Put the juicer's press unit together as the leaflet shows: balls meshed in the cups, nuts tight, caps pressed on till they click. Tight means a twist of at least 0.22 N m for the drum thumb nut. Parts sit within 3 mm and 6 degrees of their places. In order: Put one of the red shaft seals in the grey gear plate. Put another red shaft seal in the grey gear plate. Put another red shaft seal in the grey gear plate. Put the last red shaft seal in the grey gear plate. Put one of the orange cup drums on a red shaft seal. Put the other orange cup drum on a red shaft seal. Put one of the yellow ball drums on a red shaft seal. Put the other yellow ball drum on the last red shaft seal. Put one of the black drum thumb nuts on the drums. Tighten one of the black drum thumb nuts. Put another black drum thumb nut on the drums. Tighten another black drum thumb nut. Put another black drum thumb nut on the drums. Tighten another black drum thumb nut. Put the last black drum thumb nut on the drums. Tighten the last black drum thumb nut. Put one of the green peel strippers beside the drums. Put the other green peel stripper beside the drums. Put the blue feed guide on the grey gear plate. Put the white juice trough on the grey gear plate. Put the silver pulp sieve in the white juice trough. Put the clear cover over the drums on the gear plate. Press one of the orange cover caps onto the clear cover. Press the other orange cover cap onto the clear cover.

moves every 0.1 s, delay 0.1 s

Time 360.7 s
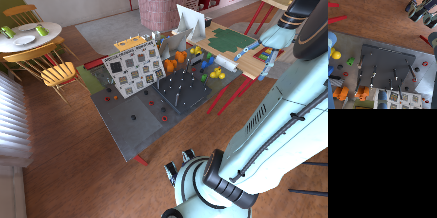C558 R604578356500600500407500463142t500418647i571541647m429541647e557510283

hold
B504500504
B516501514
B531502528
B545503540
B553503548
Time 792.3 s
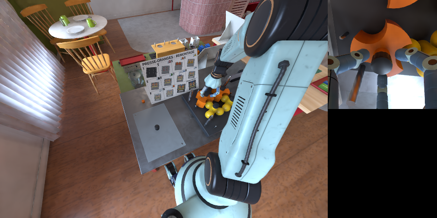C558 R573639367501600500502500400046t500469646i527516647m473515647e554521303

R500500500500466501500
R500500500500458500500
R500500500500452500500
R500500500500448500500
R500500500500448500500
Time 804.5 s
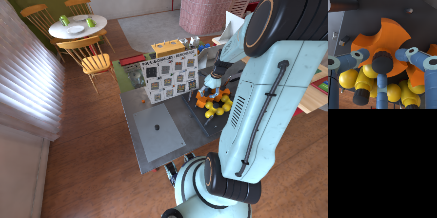C558 R572640367500600500591500542046t500469647i527516646m474515646e554521304

R500500500500448500500
R500500499500448500500
R500500500500448500500
R500500500500448500500
R500500500500448500500
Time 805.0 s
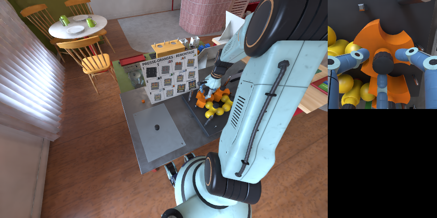C558 R572640367500600500513500599046t500469647i527516646m474515646e554521304

R500500500500447500500
R500500500500447500500
R500500500500447500500
R500500500500449500500
R500500500500447500500
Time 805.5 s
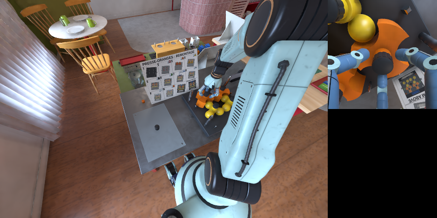C558 R572640367500600500425500566046t500469647i527516646m474515646e554521304

R500500500500448500500
R500500500500447500500
R500500500500447500500
R500500500501449500500
R500500500501454500500
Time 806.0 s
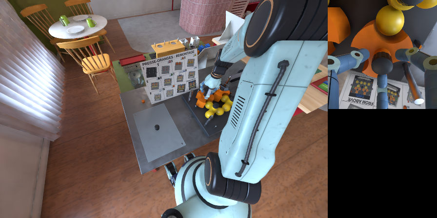C558 R572640367500600499404500472046t500469647i527516646m474515646e554521304

R500500500500461500500
R500500500500469500500
R500500500500478500500
R500500500500490500500
hold
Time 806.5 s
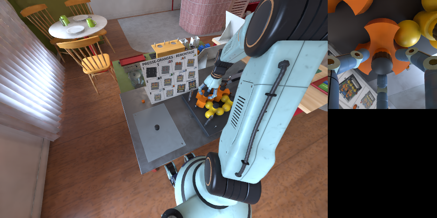C558 R572640367500600500442500419046t500469647i527516646m474515646e554521303

hold
Rt500506500i494496501m504498501
Ri492495501
Rt500506500i496498500m504498500
Rt500506500i496497500m506497500
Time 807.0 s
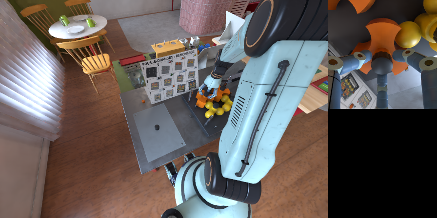C558 R572640367500600500444500417036t500474647i522513647m476513647e554521304

Rt500503499i496498498m505497498
Rt500506498i492495497m508495497
Rt500509496i488493495m511494495
Ri489494495
Rt500507497i491495496m509495496
Rt500505498i494497497m506496497
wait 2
R500500500500501500500i493496497
R500500500500506500500
